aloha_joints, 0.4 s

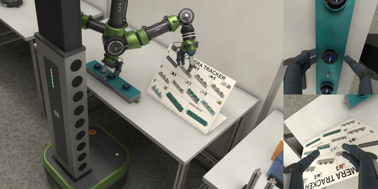R joints 32 -13 128 -41 -103 -114, 291 -436 273, 0 0 -100, 39 92 0, 57, tips 0 -38 145, 12 37 147, -12 36 146. L joints -61 -10 90 35 -99 61, 159 -48 62, 1 -1 -100, -100 0 -1, 68, tips 0 43 146, 12 -42 147, -12 -42 147. Torso joints 816. Base. Camera -795 -1145 1123, 58 52 -63, 71 -70 8
[-1.069, -0.171, 1.570, 0.602, -1.736, 1.066, 0.54, 0.000, 0.043, 0.146, 0.012, -0.042, 0.147, -0.012, -0.042, 0.147, 0.564, -0.221, 2.235, -0.709, -1.806, -1.981, 0.45, 0.000, -0.038, 0.145, 0.012, 0.037, 0.147, -0.012, 0.036, 0.146, 0.816, 0.000, 0.000, 0.000]

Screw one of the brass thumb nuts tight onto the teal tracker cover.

[-1.068, -0.189, 1.669, 0.613, -1.803, 1.112, 0.56, 0.000, 0.044, 0.146, 0.012, -0.043, 0.147, -0.012, -0.043, 0.147, 0.564, -0.221, 2.235, -0.709, -1.806, -1.981, 0.46, 0.000, -0.037, 0.145, 0.012, 0.037, 0.147, -0.012, 0.036, 0.146, 0.816, 0.000, 0.000, 0.000]
